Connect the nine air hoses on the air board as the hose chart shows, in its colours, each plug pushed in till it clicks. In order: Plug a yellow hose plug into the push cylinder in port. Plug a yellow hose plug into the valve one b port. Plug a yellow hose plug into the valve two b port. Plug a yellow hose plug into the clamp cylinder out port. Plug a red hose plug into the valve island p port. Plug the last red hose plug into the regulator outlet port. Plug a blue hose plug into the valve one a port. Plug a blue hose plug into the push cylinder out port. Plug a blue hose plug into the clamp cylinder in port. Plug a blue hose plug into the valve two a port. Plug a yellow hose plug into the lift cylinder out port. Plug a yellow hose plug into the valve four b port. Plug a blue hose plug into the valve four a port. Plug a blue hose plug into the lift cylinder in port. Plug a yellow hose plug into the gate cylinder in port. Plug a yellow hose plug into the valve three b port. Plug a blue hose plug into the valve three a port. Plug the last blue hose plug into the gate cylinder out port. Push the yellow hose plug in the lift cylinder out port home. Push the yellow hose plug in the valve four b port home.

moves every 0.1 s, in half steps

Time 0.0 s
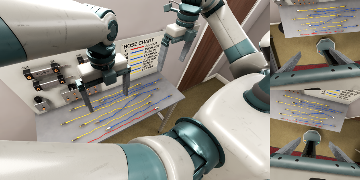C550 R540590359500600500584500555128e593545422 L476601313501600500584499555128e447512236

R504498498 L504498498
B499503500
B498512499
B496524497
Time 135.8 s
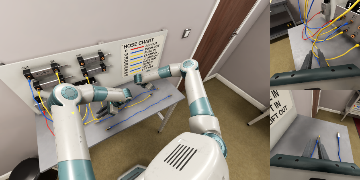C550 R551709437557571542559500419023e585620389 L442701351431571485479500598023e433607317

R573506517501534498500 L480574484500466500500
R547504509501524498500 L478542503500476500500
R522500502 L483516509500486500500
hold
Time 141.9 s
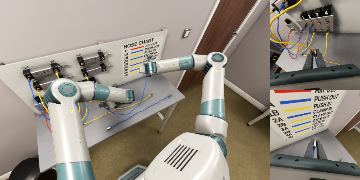C550 R527667435503570571600500496014e608601380 L447689369431569523554528579014e435596314

R425454456500454500500e505478491 L495448567490544510500
R418456452500456500500 L491450572490544510500
R412460450500454500500 L486456578490542510500
R403464445500454500500 L476472578491542511500
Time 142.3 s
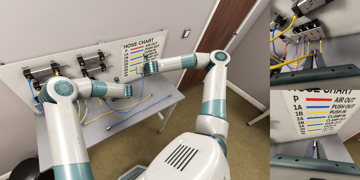C550 R514660428485570569598500521014e608597379 L445682382435567535570536562014e434591312

R397468443500454500500 L466490578494542511500
R400474443500456500500e470484502 L457516570497536508500
R412476447500460500500 L450536560499526504500
R433480459499470502500 L455540543500516503500
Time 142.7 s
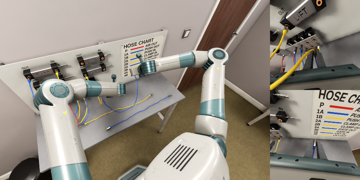C550 R499656419469571564590499544014e604594379 L438684393439566545578540547014e430594311

R457484474499478502500 L466534527
R478490485 L482518513
L492508504500502500500
hold
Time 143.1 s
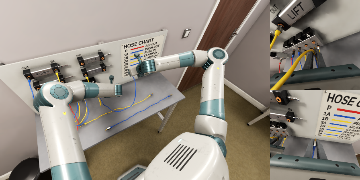C550 R495655417464571561587500550014e603594379 L435688396440565547579541545014e428598311

hold
hold
hold
L495498506
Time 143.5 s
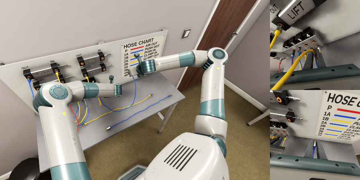C550 R495655417464571561586500550014e603594379 L435688396440565547580541545014e428598311

L489496514500498500500
L485496522
L484496523
L487496520
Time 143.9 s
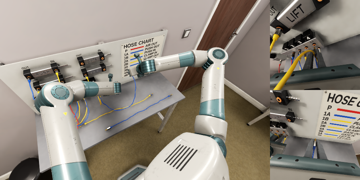C550 R495655417464571561586500550014e603594379 L433688400440565546579541546014e428599312

L489496514
L491496511
L493498509
hold
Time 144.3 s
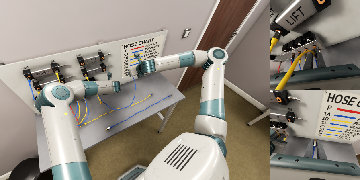C550 R495655417464571561586500550014e603594379 L431688402440565546579541546014e428600312

hold
hold
hold
L492496507
L488496516
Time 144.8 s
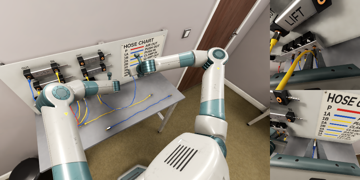C550 R495655417464571561586500550014e603594379 L431688403440566546579541546014e428600312

L484496520
L484496520
L485496519
hold
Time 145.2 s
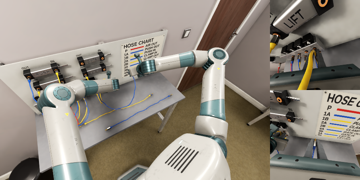C550 R495655416464571561586500550014e603594379 L430688405440566545579541546014e428601313

hold
hold
hold
hold
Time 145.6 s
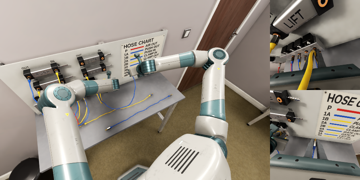C550 R495655416464571561586500550014e603594379 L430688405440566545579541546014e429602313

L492496507
L493496502503502500514
L493496502503502500513
hold
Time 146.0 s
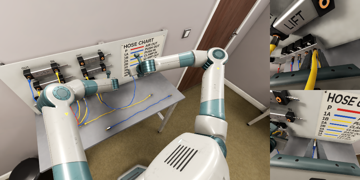C550 R495655417464571561587500550014e603594379 L429688406440566546579540545027e428601313

L501498496502500501500
L505492491
L517478482e511482499
R498496496 L531462474503500500500
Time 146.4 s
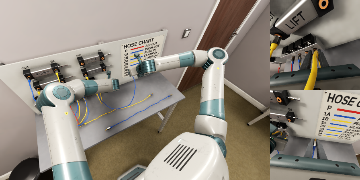C550 R495655417464571561586500550014e603594379 L430686404440565546579540546027e428600313

R496496499 L551442459502502497500
R492492501 L566424443503504492500
R485488503 L576412433507508485500
R476484504 L583408425512512479500
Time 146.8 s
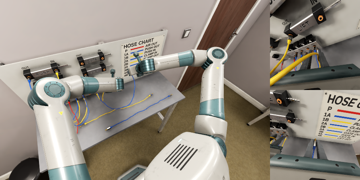C550 R494654418464571561587501550014e602593379 L441674396445567550582535544027e429590308

R460482502 L582410422514510473500
R443482501 L577414416514508470500
R415482494 L559442404512500472500
R392484485e388478505 L536478391512492476500
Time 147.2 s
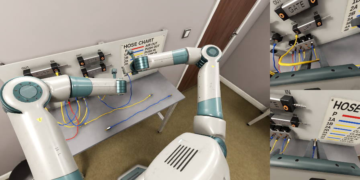C550 R484651418464571561587500550014e594591380 L453662382457570557588518544027e423579298

R377488465e374476501 L507520383510484477500
R375492449 L483548384509478482500
R382502439 L466562391507474485500e460522486
R394508444502500501500 L460562406506472489500
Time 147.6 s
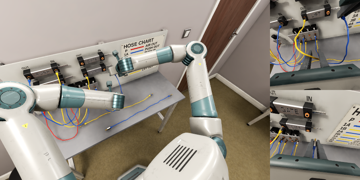C550 R464651410465571561587500550014e573587380 L451669365457571556584507554027e416579293

R421512468 L470548432502476494500
R448508492 L480530458500482497500
R475504506
hold
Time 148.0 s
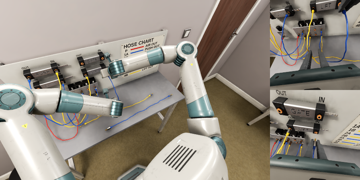C550 R455653409464571561587500550014e562588379 L448675358454571553578505562027e414582293

L502500494
L501500496500498500500
hold
hold
hold
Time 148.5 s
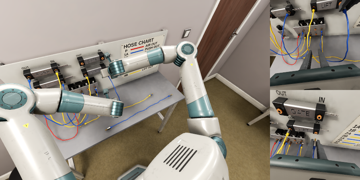C550 R455653409464570561587500550014e562588379 L448675358453571552578505563027e414582293

hold
hold
L501498498
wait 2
R494496511 L501498498
R486494524
R482494529498500499500
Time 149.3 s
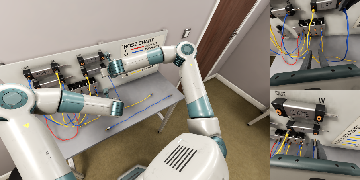C550 R454652410464570561587500550014e561589379 L448675358453571552578505563027e414582293

R483496528 L501498498
R487496523500500500500
R491496518
R492496514
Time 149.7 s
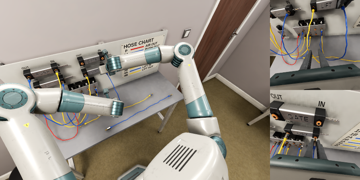C550 R452652415465571561587500550014e559590379 L448675358453571552578505563027e414582293

R494498511
R495498506
hold
hold
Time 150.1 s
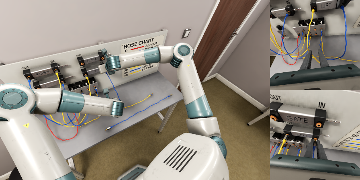C550 R451652416465571561586500550014e558591379 L448675358453571552578505563027e414582293

hold
hold
R495496509
R489496517
R487496523
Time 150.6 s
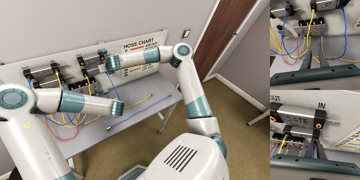C550 R450652417465572560586500550014e558591379 L448675358453571552578505563027e414582293

R487496523
R488496521
hold
hold
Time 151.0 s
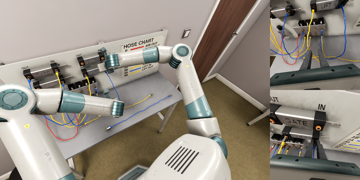C550 R449652418465572560586500550014e556592379 L448674358453571552578505563027e414582293

hold
R497494508
R500494500503500502514
R501494498503500502506
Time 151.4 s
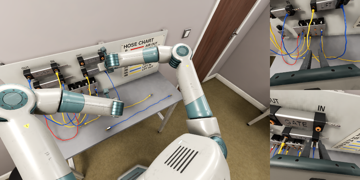C550 R449652419465572560586500550028e557591379 L448675358453571552578505563027e414582293

hold
R505498491
R507498488
R507498488
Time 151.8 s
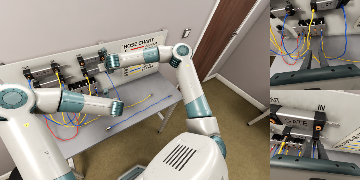C550 R450652418464571561586500550020e558591380 L448675358453571552578505563027e414582293

R506498489
hold
hold
hold
R501498496501500498480
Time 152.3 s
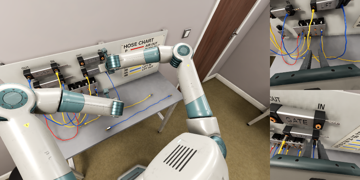C550 R450652417464571561586500550020e558591379 L448675358453571552578505563027e414582293

hold
hold
hold
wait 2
R498498503
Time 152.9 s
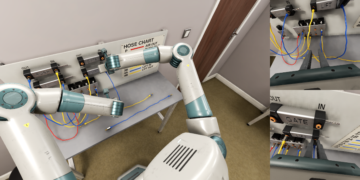C550 R450652417465571561586500550014e558591379 L448675358453571552578505563027e414582293

R497500508
R494498511e492504501
R492498514e490504500
Re493502499
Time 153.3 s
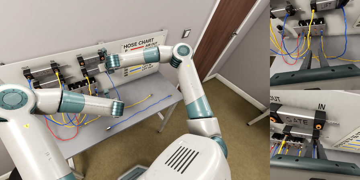C550 R450652417465572560586500550014e557591379 L448674357453571552578505563027e414582293

R492500514503500502500
hold
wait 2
R495500509
R497500508503500502514
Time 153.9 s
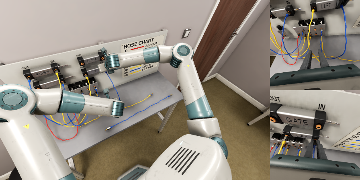C550 R450652417465572560586500550014e557590379 L448675358453571552578505563027e414582294

R497500508503500502513
hold
R503494493
R505490491 L501496493
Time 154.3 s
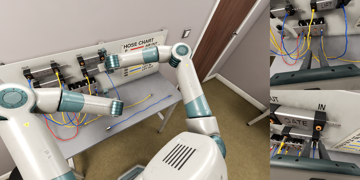C550 R449653419465571561586500550027e557591379 L448675358453571552578505563027e414582294

R511478480 L493506489500496500500
R519466469502504501500 L484518485500492500500
R536464465502516501500 L474534472500482500500
R553474466500528500503 L469544462503474500505
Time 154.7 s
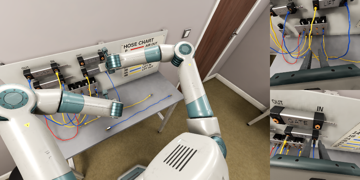C550 R452648415466570562588500548027e559588378 L446677356451571550575505566027e413584294

R576504479500540500500 L467548458503470500500
R594532491500546500493 L467548461503468500500
R611554502500548500500 L467548461500466500500
R622566508500548500500e523514510 L467548461500464500500
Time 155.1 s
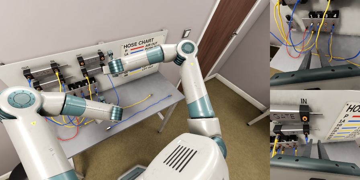C550 R466652413481570569596501526023e561586378 L440685350443571542562504578032e413590298

R628574513498550499500 L465550457500462500500
R628578513498550499500 L462554452501460498503e495546519
R625582513498550499500 L460558445501458498500e492548517
R622586510501548498500 L457560442503456500496
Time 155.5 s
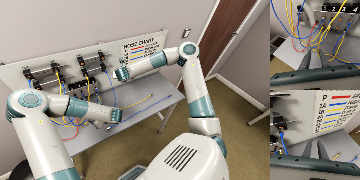C550 R486664416500571571600501499023e566590380 L434694343436571529544503590036e413597301

R621588509501550498500 L455562441503454500500
R619588508501550498500 L455560444503452500500
R615590507498550499500 L460556448500452500500
R612594507498548499500 L466552450498452499500
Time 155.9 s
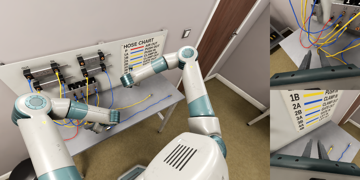C550 R506679418520570568596501472023e570598384 L427703336430570514519500598034e410605303

R610594503500548500500 L471548456497454498500
R608592499501550498500e515562520 L471544462497454498500
R609586497501550498500 L469540478497456495500
R609582497501550498500 L464538497495458493506
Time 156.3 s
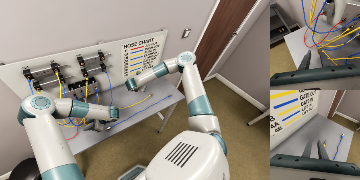C550 R524695420538571560584501446023e573607387 L423707335427569501497496600036e410610305

R611576499501548498500 L455532521492462491500
R607568501500544500500 L452528541492466491500
R584554500500534500500 L456522542493474492500
R558540498500524500500 L465518531495482493500
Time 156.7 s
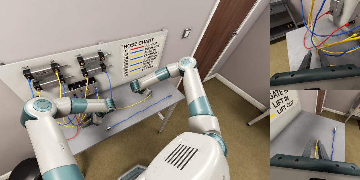C550 R541708420551570549568500427023e580616389 L417710341431570485478500598032e410615305

R532522498 L479502527
hold
R507502498500502500500
hold
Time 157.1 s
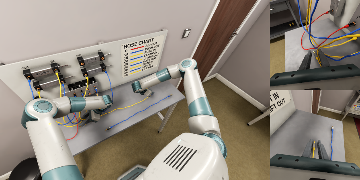C550 R545711421554570546564500423023e582619389 L414711344432571482475500597032e410616306

hold
hold
hold
hold
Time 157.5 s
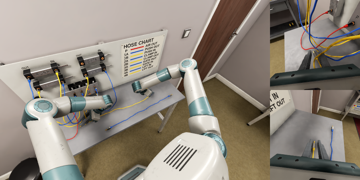C550 R545711421554570546564500423023e582619389 L414711345432571483475500597032e410616306

hold
hold
hold
hold
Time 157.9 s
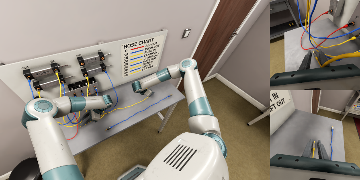C550 R545711421554570546564500423023e582619389 L414711345432571483475500597032e410616306

hold
hold
hold
hold
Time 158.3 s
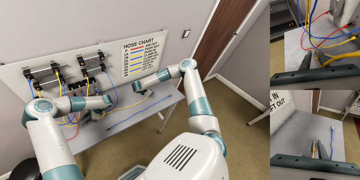C550 R545711421554570546564500423023e582619389 L414711345432571483475500597032e410616306

hold
R497510498500498500500 L498512496
R495524496500496500500 L497528495
R495536496 L496538492
R495538496500496500500 L497540495
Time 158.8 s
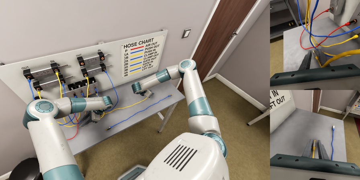C550 R545714421554571546565500424023e581621390 L414714344432571483475500597032e410619306

R498536496 L498528496
R498530496
R500520497
hold
